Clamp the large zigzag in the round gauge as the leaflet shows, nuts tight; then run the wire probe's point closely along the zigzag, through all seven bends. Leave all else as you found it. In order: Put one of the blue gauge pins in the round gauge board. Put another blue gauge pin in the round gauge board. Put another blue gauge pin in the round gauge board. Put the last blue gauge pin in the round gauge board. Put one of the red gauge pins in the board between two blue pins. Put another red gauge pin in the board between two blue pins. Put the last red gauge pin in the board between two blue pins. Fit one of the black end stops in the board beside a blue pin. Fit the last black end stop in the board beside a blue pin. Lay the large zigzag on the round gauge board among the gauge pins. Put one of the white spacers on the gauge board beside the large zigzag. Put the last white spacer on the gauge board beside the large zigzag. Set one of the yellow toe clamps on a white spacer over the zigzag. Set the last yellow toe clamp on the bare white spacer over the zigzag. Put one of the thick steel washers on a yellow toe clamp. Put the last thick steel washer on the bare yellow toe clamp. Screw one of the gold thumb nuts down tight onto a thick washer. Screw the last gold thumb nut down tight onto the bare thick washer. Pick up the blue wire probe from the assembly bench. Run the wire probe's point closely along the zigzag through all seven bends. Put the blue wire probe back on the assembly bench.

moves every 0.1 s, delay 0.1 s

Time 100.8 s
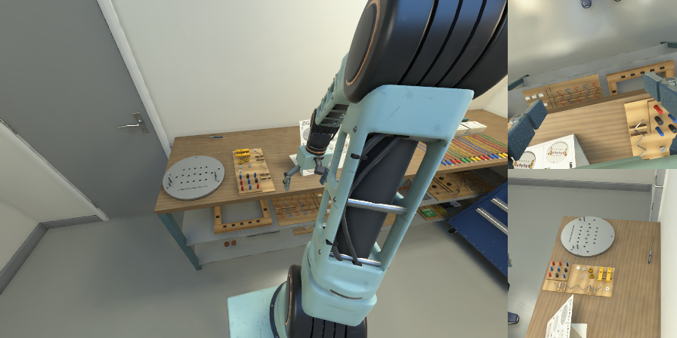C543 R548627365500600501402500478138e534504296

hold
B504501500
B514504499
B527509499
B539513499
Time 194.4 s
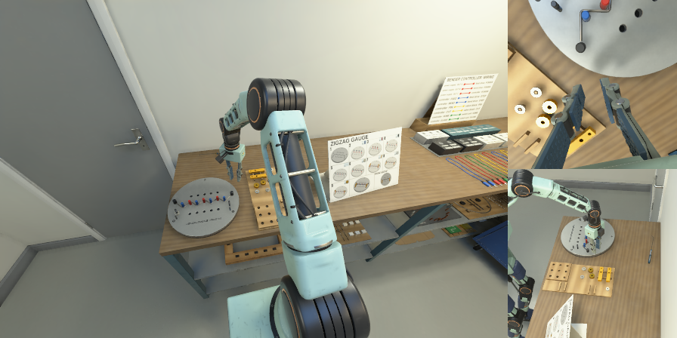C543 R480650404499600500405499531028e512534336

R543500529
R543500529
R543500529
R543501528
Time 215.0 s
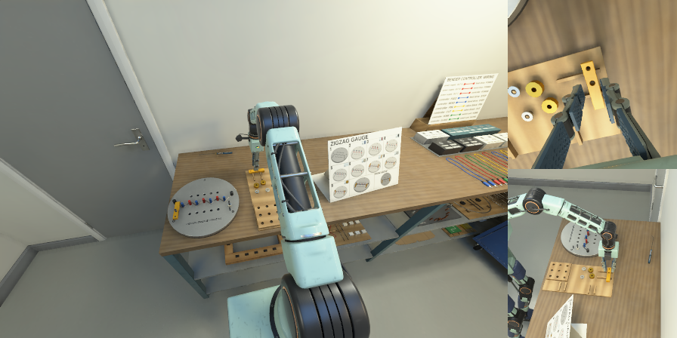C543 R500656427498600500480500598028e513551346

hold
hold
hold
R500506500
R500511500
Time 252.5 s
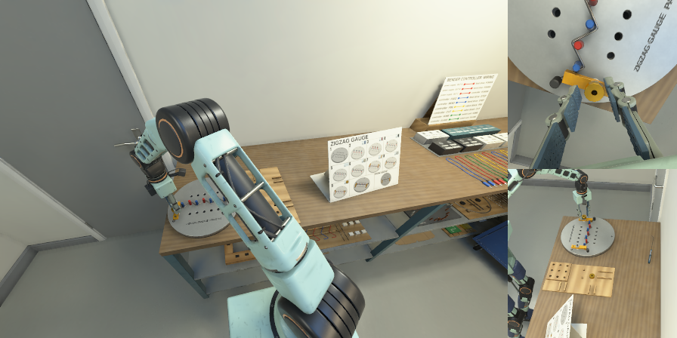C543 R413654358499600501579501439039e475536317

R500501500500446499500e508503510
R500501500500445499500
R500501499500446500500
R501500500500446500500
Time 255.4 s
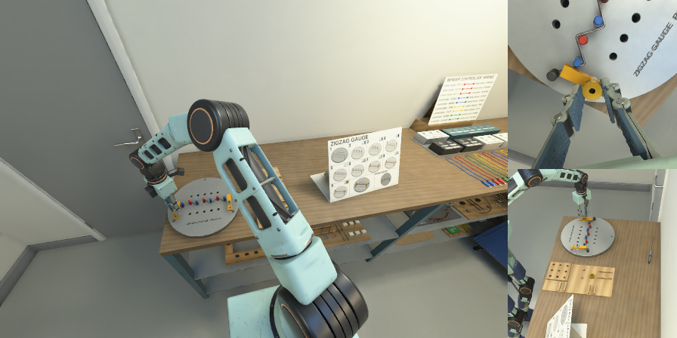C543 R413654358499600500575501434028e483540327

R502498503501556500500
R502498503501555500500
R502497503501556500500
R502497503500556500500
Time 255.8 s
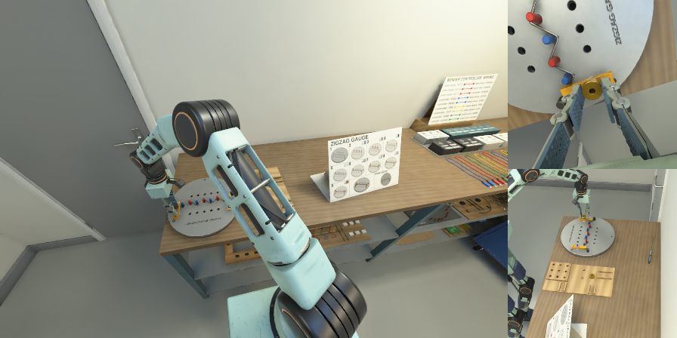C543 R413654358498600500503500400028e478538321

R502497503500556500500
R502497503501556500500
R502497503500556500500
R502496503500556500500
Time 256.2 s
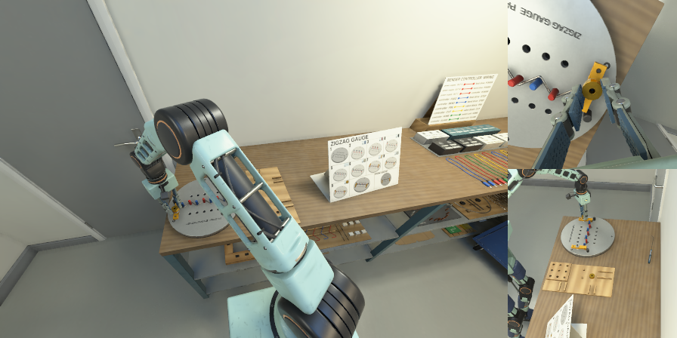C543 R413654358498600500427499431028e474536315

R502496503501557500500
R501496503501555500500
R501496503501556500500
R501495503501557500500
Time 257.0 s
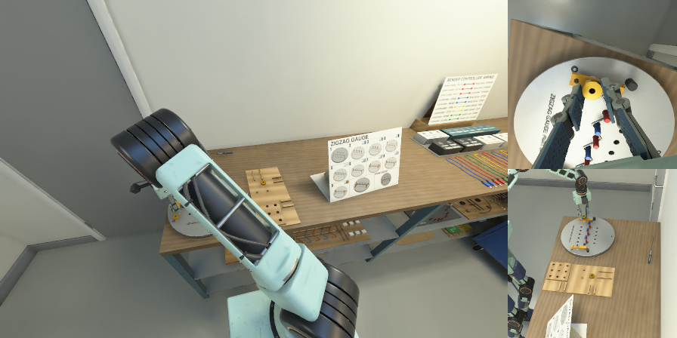C543 R413655357499600499439500579028e465537304

R500494504501555501500
R500494504501556501500
R499494505501557500500
R499493505501557500500
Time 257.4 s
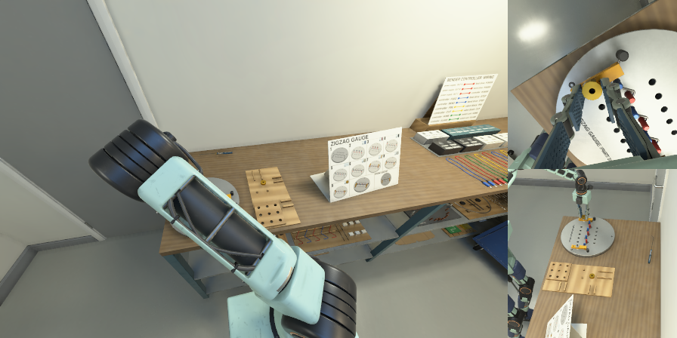C543 R413655357499600499516501599028e460539298

R499493505502554501500
R500493505502543501500e484511478
R500493506502530501510e474524467
R499492506503516500500e478523472
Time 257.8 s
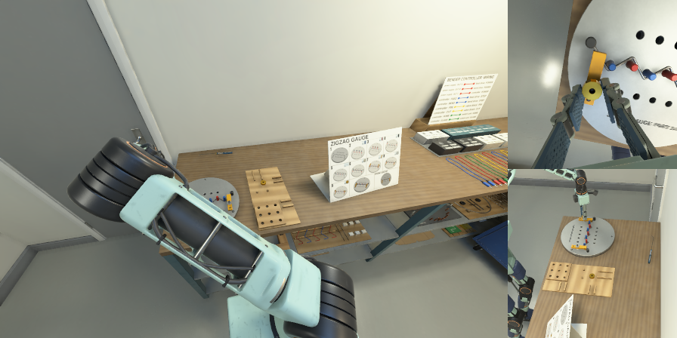C543 R413655357499600498580502560028e455543292

R499493504503507500500e489513484
R498497501e495506492
hold
hold
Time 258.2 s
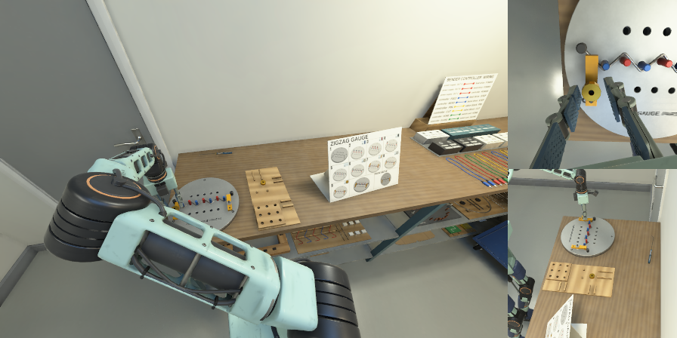C543 R413654358499600500588501547039e448550284

hold
hold
hold
R500500500500489500500
R500500500500476500500
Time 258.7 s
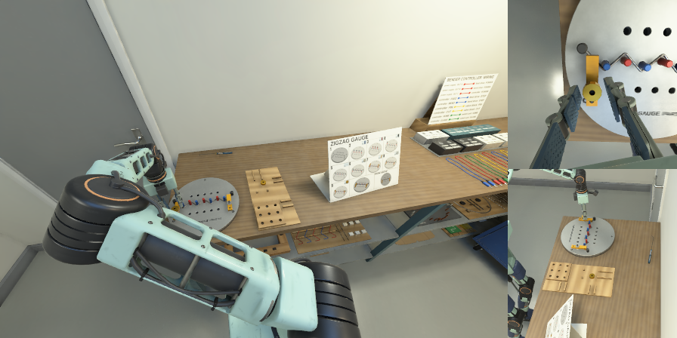C543 R413654358499600501587501549039e448550284

R501500500500463499500
R501500500500452499500
R500500501500446499500
R500500500500445499500e507492509
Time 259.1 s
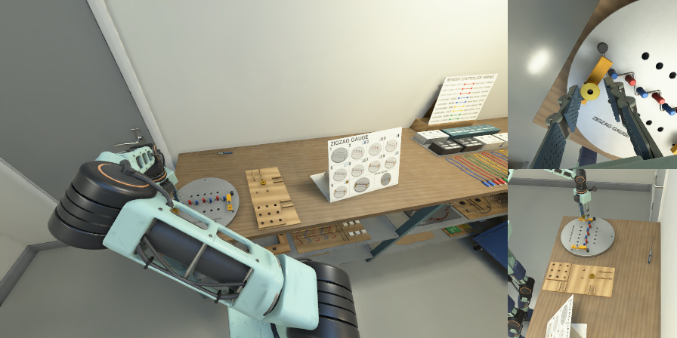C543 R413654358499600500543500590039e451547287

R500500500500445500500
R501501500500446500500
R501500501501446499500
R501500501501446499500
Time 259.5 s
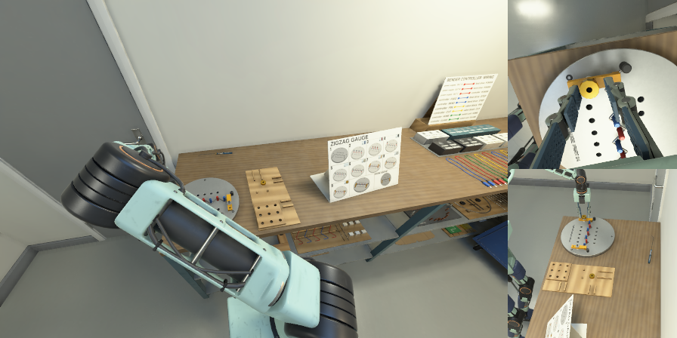C543 R413654358499600500461499592039e455543292

R500500500500445499500
R500500500499446499500e509495511
R500500499500447500500
R500501499500446500500
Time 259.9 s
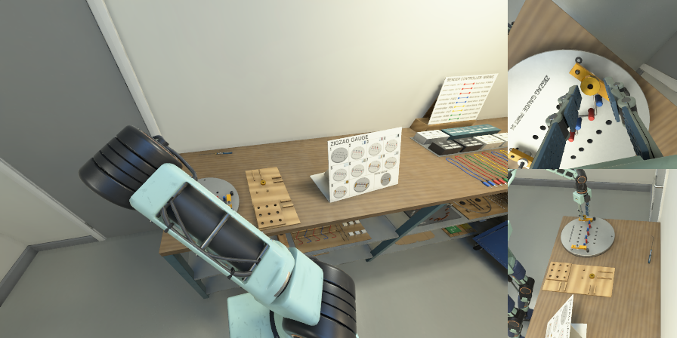C543 R413654358499600501406499533039e459540297

R501501500500446499500
R500500500500446499500
R500500500500445499500
R500500500500446499500
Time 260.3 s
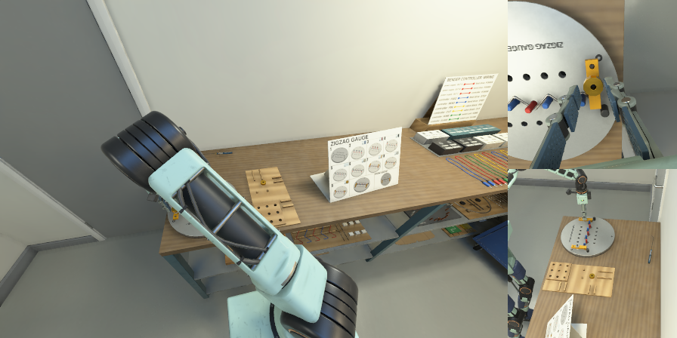C543 R413654358499600501412499453039e464537302

R500501500500445500500e509498511
R500501500500445500500
R501500499500445499500
R500500500500445499500
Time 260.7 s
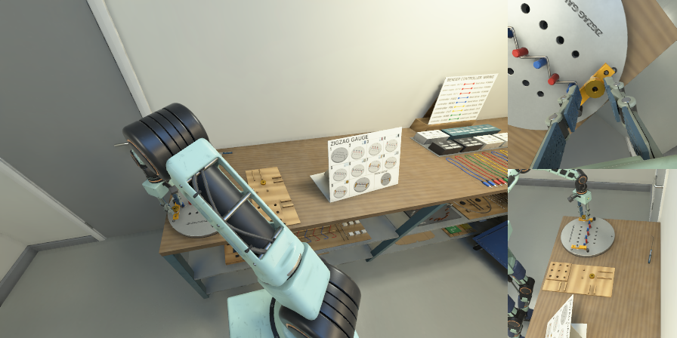C543 R413654358498600501477500403039e468536307

R500500500500446499500
R500501499500446499500
R500501499500447500500
R500501500499446500500
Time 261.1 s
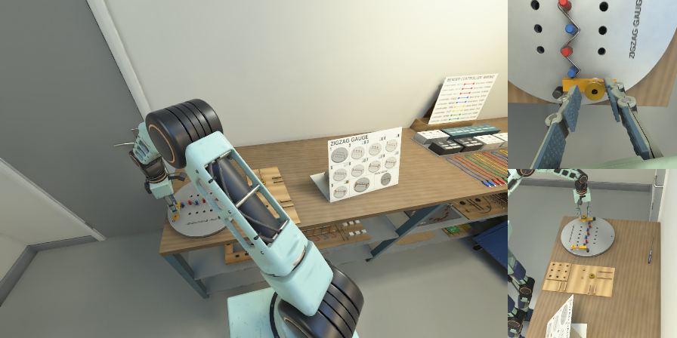C543 R413654358499600501556501417039e472536313

R500500500500446499500e508502511
R500500500500445500500
R500500499500445500500
R501501500500445500500
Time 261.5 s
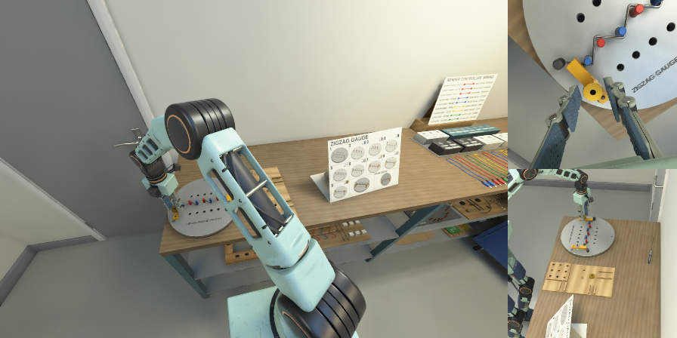C543 R413654358499600501599501486039e477537319

R500501499500446499500
R500501499500446499500
R499500500500446500500
R500501500499447500500
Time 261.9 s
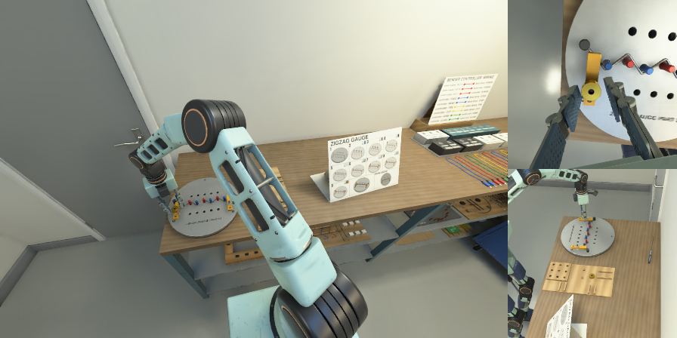C543 R413654358499600501577500563039e481539325

R501502499499458500500e516514521
R500502499500473500476e524524531
R500500500500485500500e521522526
R499499501500494500500e510512513
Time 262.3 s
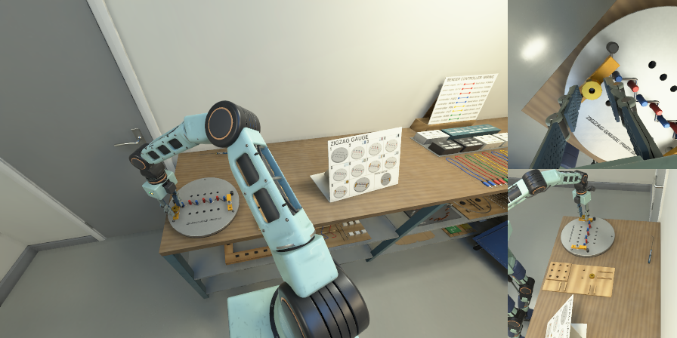C543 R413654358499600501532500595035e489545334

hold
hold
hold
hold
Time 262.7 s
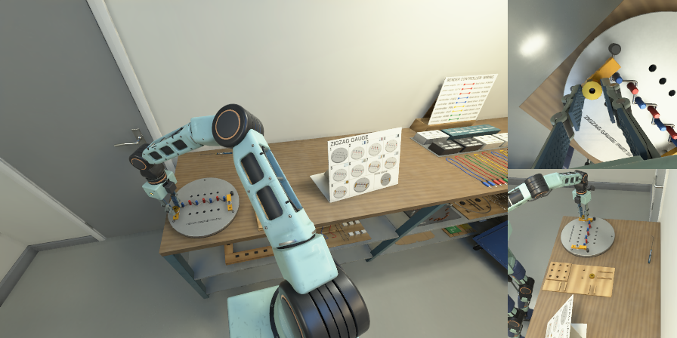C543 R413654358499600501529500596029e491549338

hold
R500500501500511501500
R500499501500525501500
R500499501500539500500
R500499502500550500500
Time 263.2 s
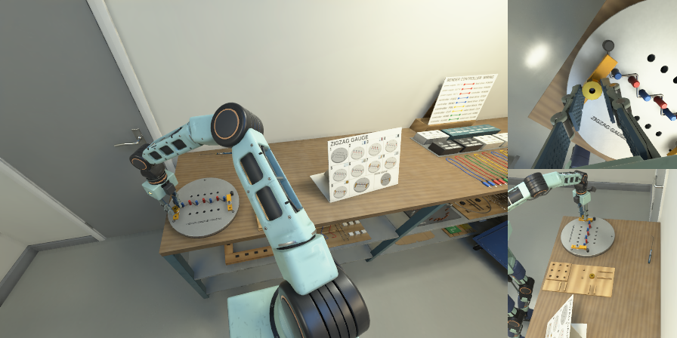C543 R413654358499600500552500586029e491548337

R500499502500555500500
R500499502500555500500
R501499502501556500500
R501499503501556500500
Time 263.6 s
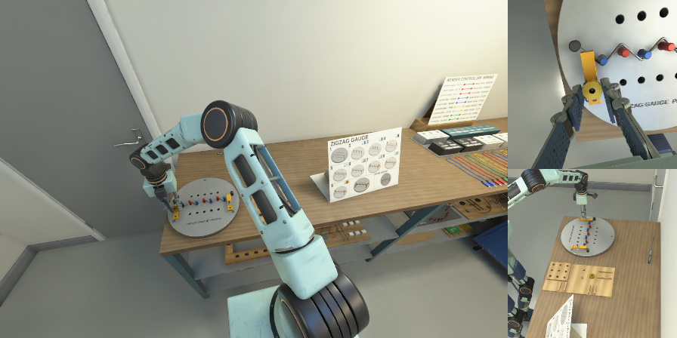C543 R413654358499600499598501521029e487544333

R501498503501555500500
R501498503501556500500
R502498503501556500500
R502498503501556500500
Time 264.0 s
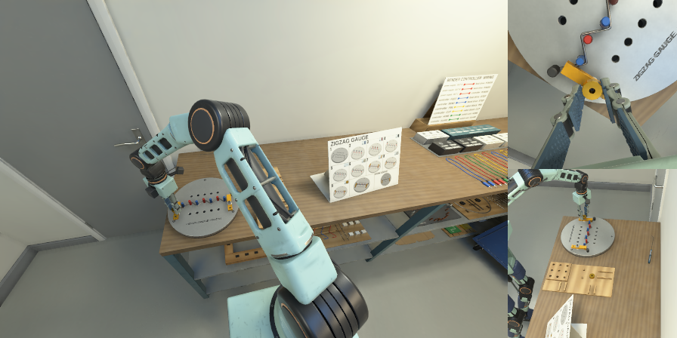C543 R413654358498600499582501443029e483541328

R502498503501557500500
R502497503501556499500
R502497503501556499500
R502497503501555500500
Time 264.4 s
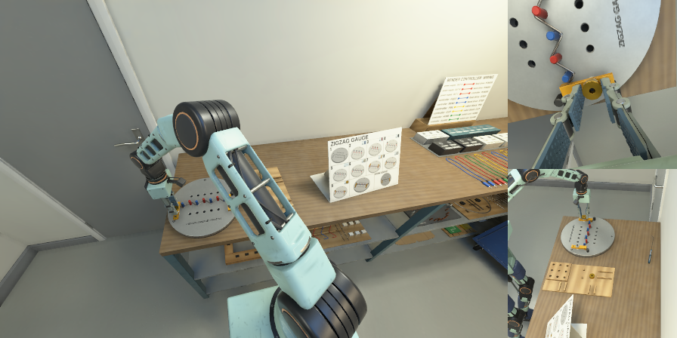C543 R413655358498600500512500401029e479538322

R502497503501555500500
R502497503500555500500
R502496503500556500500
R502496503500556500500
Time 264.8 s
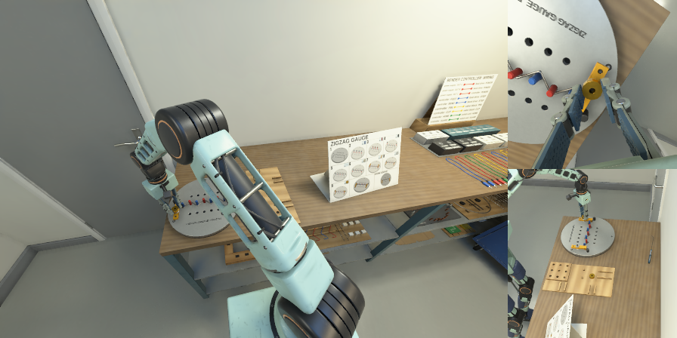C543 R413655358498600500427499432029e473537315

R502496503501555500500
R502496503501556500500
R501495503501556500500
R501495503501555500500
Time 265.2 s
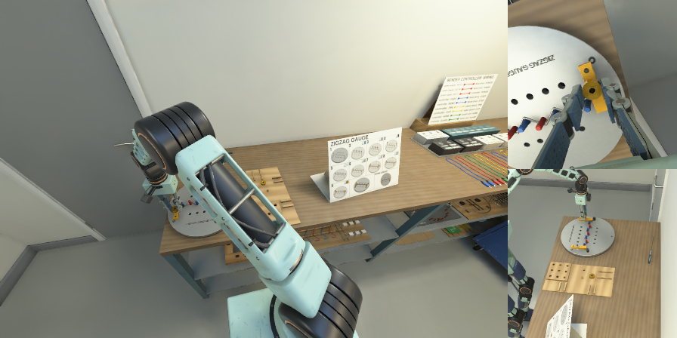C543 R413655358499600500400499498029e470536311

R501495503501556500500
R501495503501556500500
R500494503501556500500
R500494504501556500500
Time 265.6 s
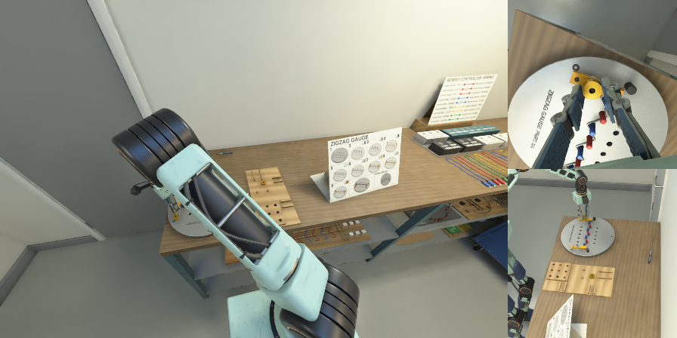C543 R413655357499600499438500579029e464538303

R500494504501556501500
R500494504501555501500
R500493504501556501500
R499493505501556501500
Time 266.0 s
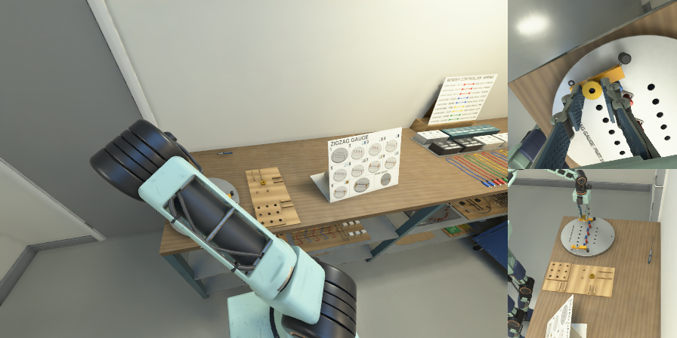C543 R413655357499600499518501598029e460539298

R499493505501555500500
R499493505501553500500
R500493505502544501500e485511479
R500492506503530501510e476522468
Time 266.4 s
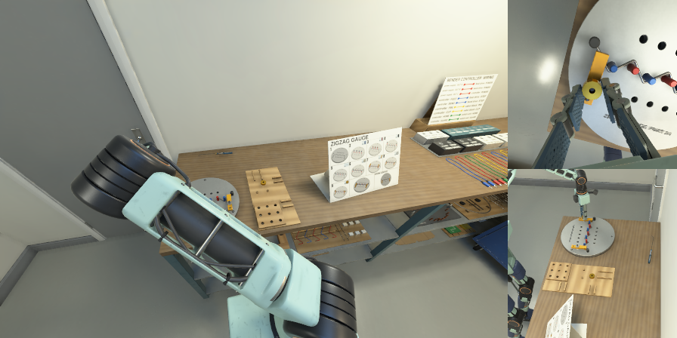C543 R413656357499600498576502565029e456542294

R499491506503516501500e479522472
R498491506503507500500e488514484
Re495506493
hold
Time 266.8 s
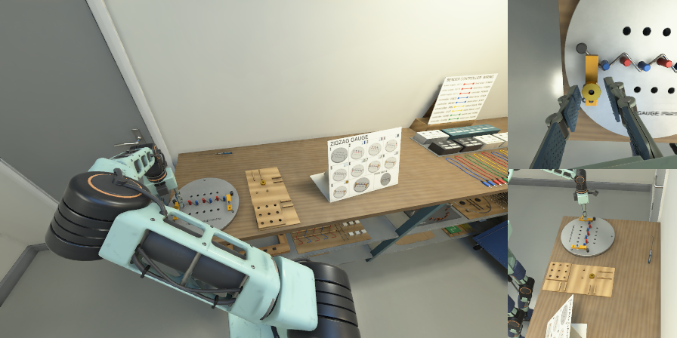C543 R413654358499600500588501547039e449550285

hold
hold
hold
hold
R500500500500489500500
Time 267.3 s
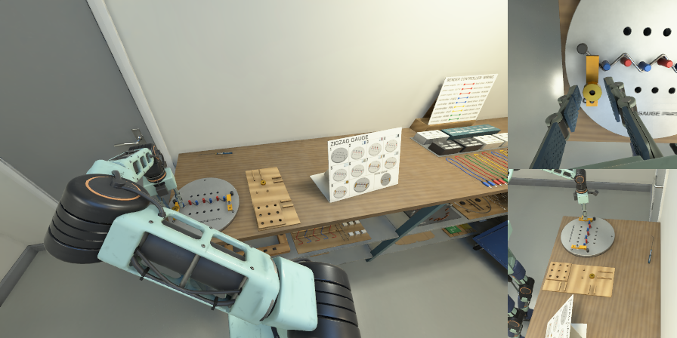C543 R413654358499600501588500547039e448550284

R501500500500476500500
R501500500500464500500
R501500500500454499500e506493507
R500500500500450499500
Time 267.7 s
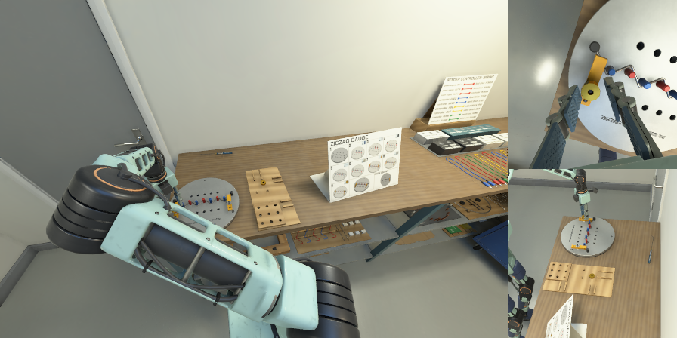C543 R413654358499600501561500579039e450548286

R500501500500449499500
R500500500500450500500
R501500500500449500500
R501500501501448499500
